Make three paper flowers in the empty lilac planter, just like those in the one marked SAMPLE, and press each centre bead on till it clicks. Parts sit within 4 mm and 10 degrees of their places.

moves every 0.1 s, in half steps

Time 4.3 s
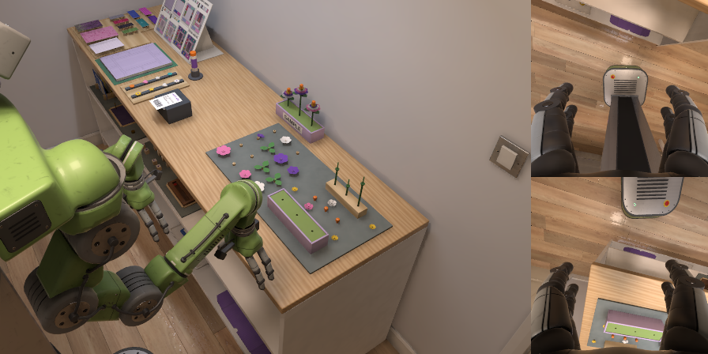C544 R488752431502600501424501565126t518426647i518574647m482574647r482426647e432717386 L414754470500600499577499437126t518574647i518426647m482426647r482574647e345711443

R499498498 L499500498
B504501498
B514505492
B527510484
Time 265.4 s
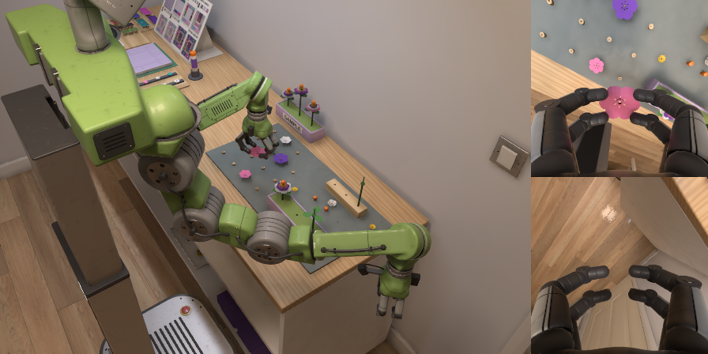C544 R578762410502600498521501598024t519480630i518520630m482520631r482480631e503713423 L496753541500600500589500454031t518524630i518478630m482478630r482523630e423710520

L553488427498498499500
L554490426498498499500
L554490426498498499500
L553490427498498499500
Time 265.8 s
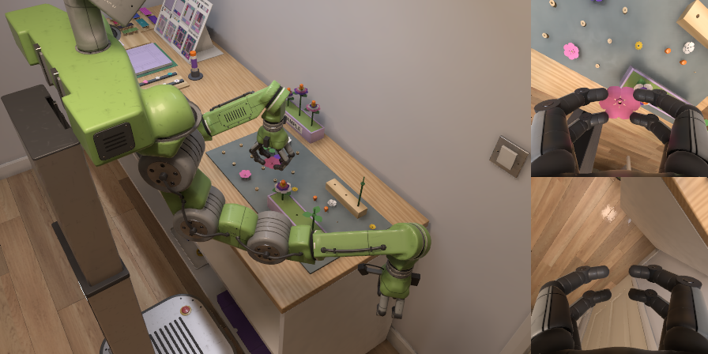C544 R578762410502600498521501598024t519480630i518520630m482520631r482480631e503713423 L507751525500600499589500455031t518524630i518478630m482478630r482523630e433708517

L552492429498496499500
L550494428
L551496426500498497500
L551496426500498497500
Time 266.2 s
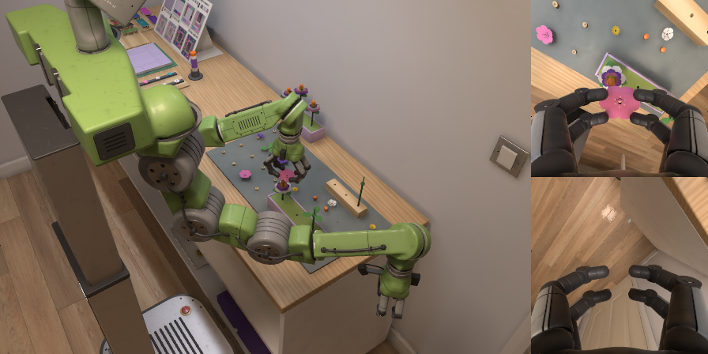C544 R578762410502600498521501598024t519480630i518520630m482520631r482480631e503714423 L519750510499600499590500457031t518524630i518478630m482478630r482522630e443706512

L551496426
L551496426500498497500
L549496426500498497500
L547496428500498497500
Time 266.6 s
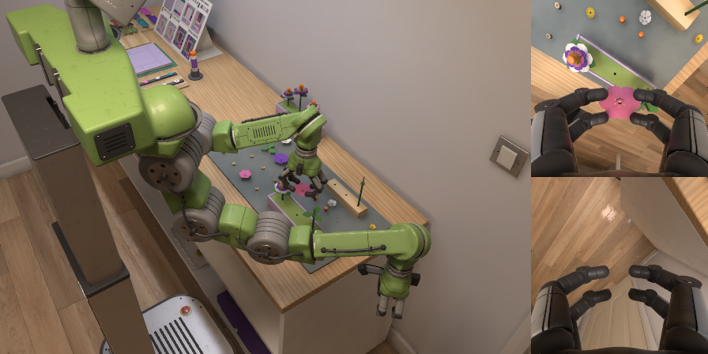C544 R578762410502600498521501598024t519480630i518520630m482520631r482480631e503714423 L530750495499600500591501459031t518524630i518478630m482478630r482522630e454702505

L545496431
L542500439
L527514463
L511524485
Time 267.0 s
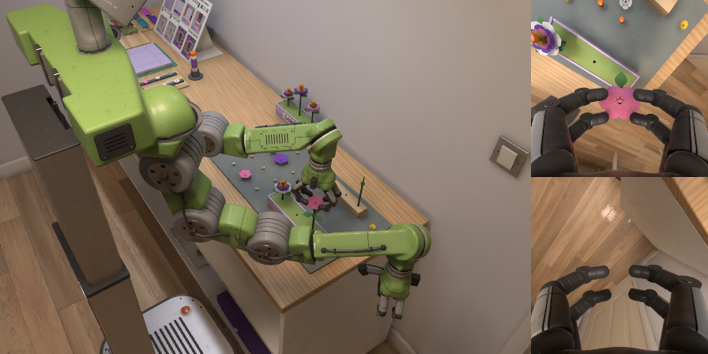C544 R578763410502600499521501598024t519480630i518520630m482520631r482480631e503714423 L537752484499600500591501459031t518524630i518478630m482478630r482522630e462697499

L498524499
L496514502
hold
hold
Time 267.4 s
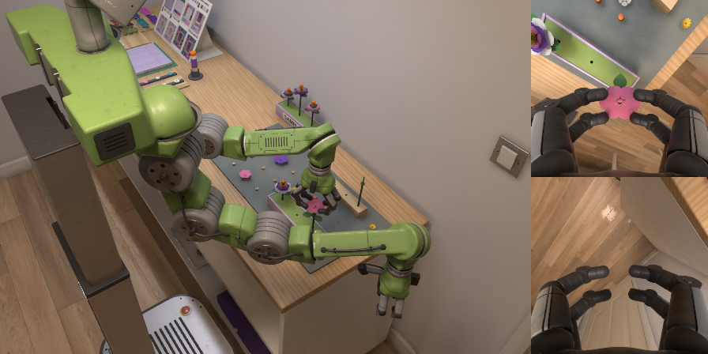C544 R578762410502600498521501598024t519480630i518520630m482520631r482480631e503714423 L537754484500600499591499459031t518524630i518478630m482478630r482522630e462699499

hold
hold
hold
hold
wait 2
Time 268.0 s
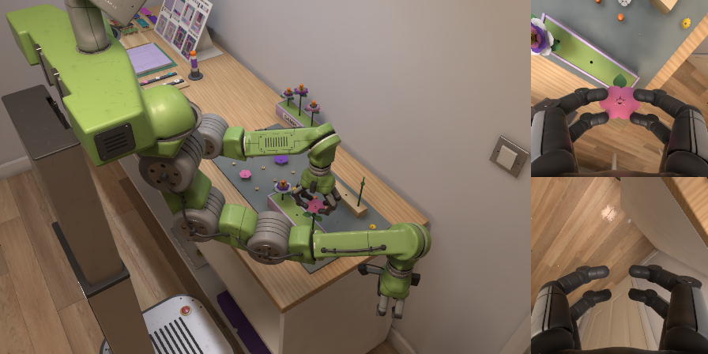C544 R578762410502600499521501598024t519480630i518520630m482520631r482480631e503714423 L537754484500600499591499459031t518524630i518478630m482478630r482522630e462699499

hold
hold
L496498502
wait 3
L496500499500498500500
L496502499
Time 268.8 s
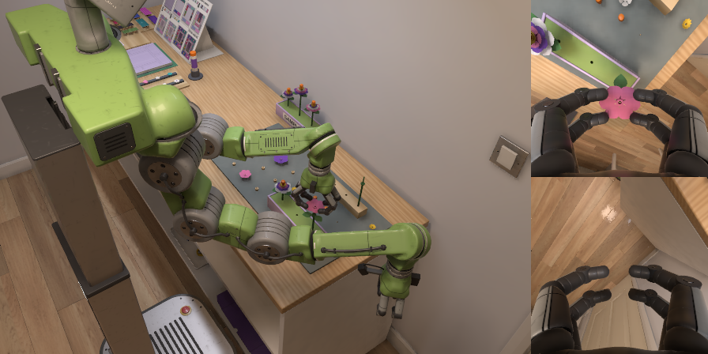C544 R578762410502600499521501598024t519480630i518520630m482520631r482480631e503714423 L537755484500600499591500460031t518524630i518478630m482478630r482522630e462700499

L496502499
L496502499
L494502501
L496502502
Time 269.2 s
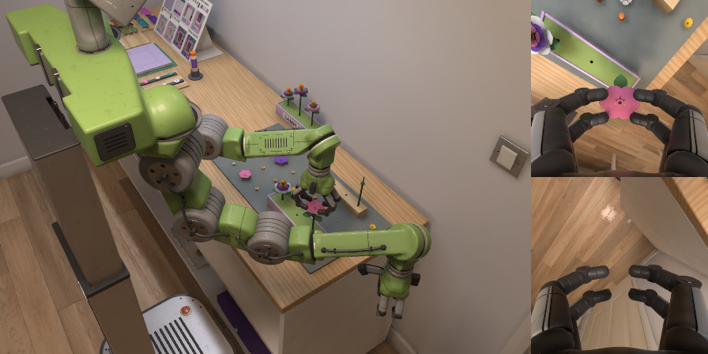C544 R578762410502600499521501598024t519480630i518520630m482520631r482480631e503714423 L537755484500600499591500460031t518524630i518478630m482478630r482522630e461700499

hold
L497500500
hold
hold
hold
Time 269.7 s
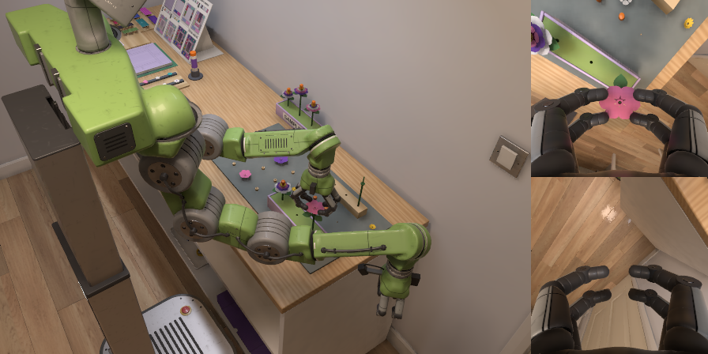C544 R578762410502600499521501598024t519480630i518520630m482520631r482480631e503714423 L537756484500600499592500460031t518524630i518478630m482478630r482522630e462700499

L496502499
L496506499500498500500
L497510500
L497510500
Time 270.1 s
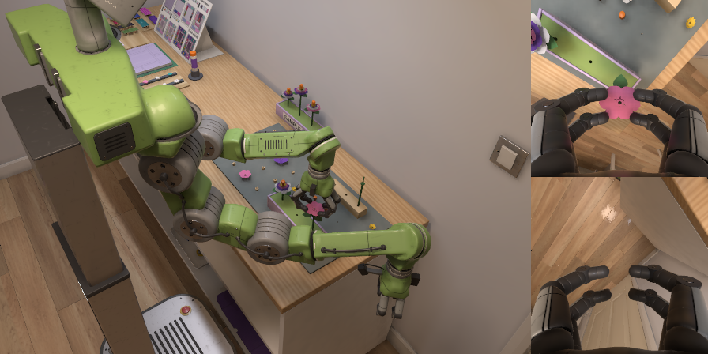C544 R578762410502600499521501598024t519480630i518520630m482520631r482480631e503714423 L537757484500600499592500460031t518524630i518478630m482478630r482522630e462701499

L497512500
L496514499
L496512499
L496508499
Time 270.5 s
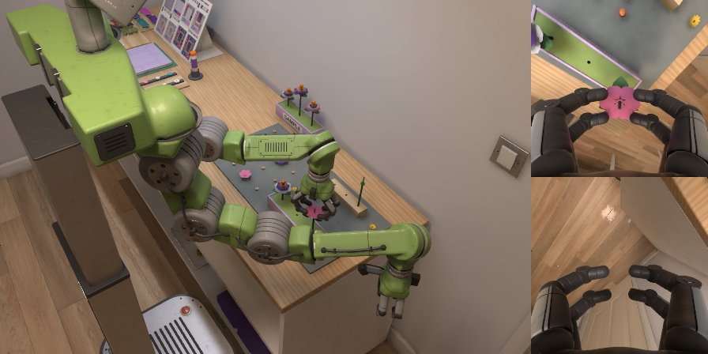C544 R578762410502600499521501598024t519480630i518520630m482520631r482480631e503714423 L537760484500600499592500460031t518524630i518478630m482478630r482522630e461702499

L497504500
Lt500498499i500504499m500503500
Lt500499499i500501499m500501500r500499499
Lt500503500i500497500m500496500r500503500
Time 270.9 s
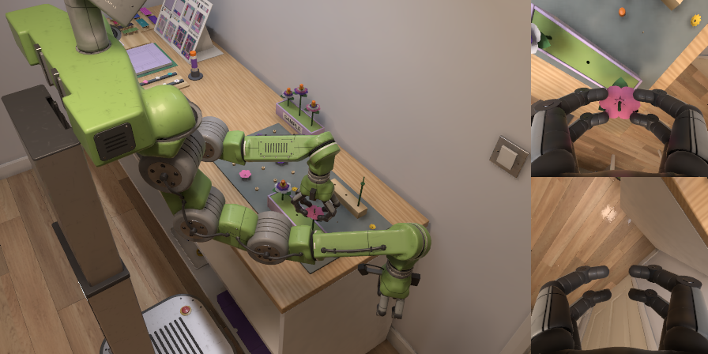C544 R578762410502600499521501598024t519480630i518520630m482520631r482480631e503714423 L537761484500600499592500460031t518524630i518478630m482478630r482522630e461702499

Lt500505501i500494500m500493500r500506500
Li500493500m500493500r500507500
Lt500504501r500506500
Lt500501499i500498500m500498500r500503500
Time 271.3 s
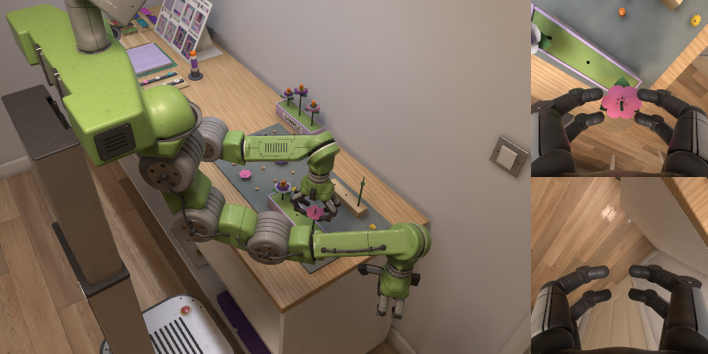C544 R578762410502600499521501598024t519480630i518520630m482520631r482480631e503714423 L537761484500600499592500460043t518530631i518471630m482471630r482530630e461702499

Lt500500499r500501500
Lr500499500
hold
hold
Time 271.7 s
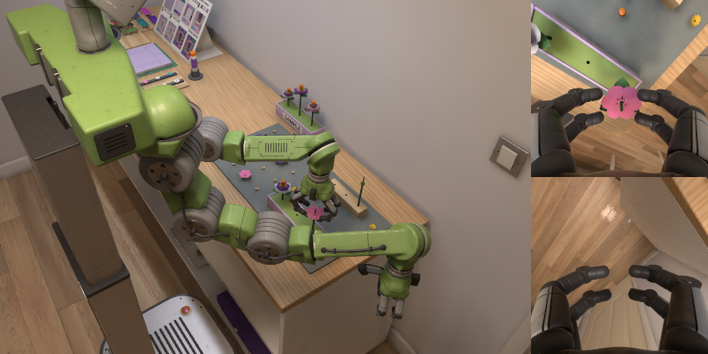C544 R578762410502600499521501598024t519480630i518520630m482520631r482480631e503714423 L537761484500600499592500460042t518529630i518471630m482471630r482529630e461702499

hold
hold
L497492500
L497484500
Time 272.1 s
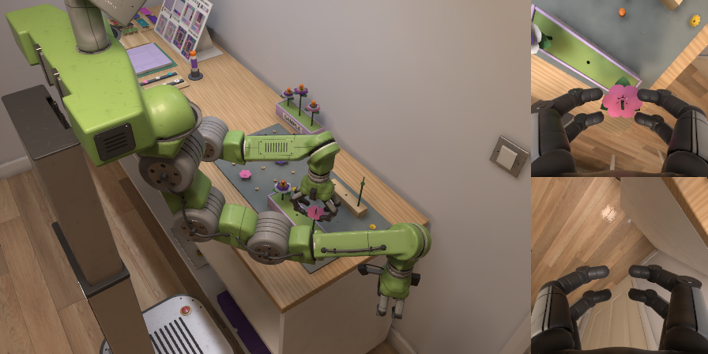C544 R578762410502600499521501598024t519480630i518520630m482520631r482480631e503714423 L537760484500600499592500460042t518529630i518471630m482471630r482529630e462702499

L496472502
L494466501500498500500
L494464501500484500500
L495466504500470500500
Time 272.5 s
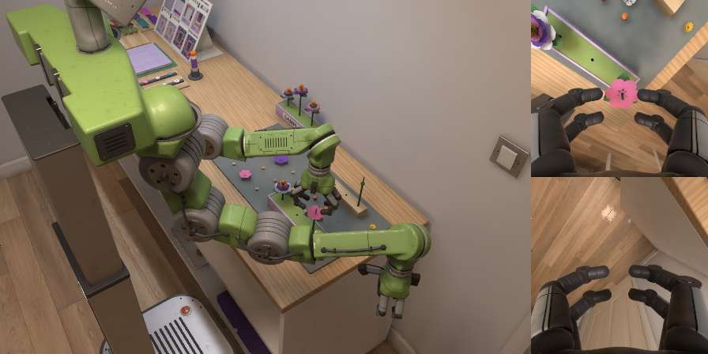C544 R578762410502600499521501598024t519480630i518520630m482520631r482480631e503714423 L537754484500600499594499467042t518529630i518471630m482471630r482529630e462700499

L493466517500462500500
L488466533500462500500
L481476553501460498500
L473492567501460498500t500499500
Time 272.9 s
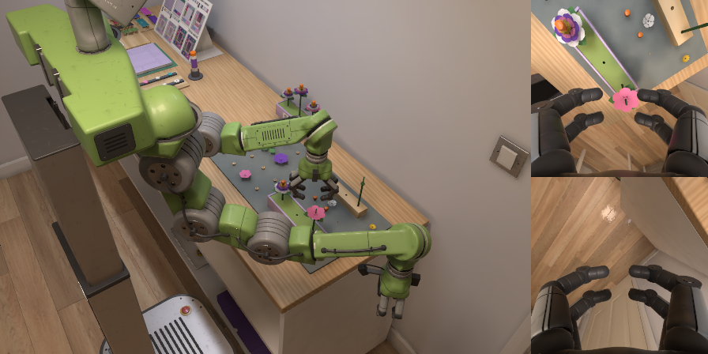C544 R578762410502600499521501598024t519480630i518520630m482520631r482480631e503714423 L535748491502600500600498495042t518529630i518471630m482471630r482529630e460700502

L470500575500460500500m500501500
L470500575500462500500m500500501
L470500575500462500500t500498499i500504499m500503499r500496499
L470502575502462501500t500499500i500502500m500502500r500498500
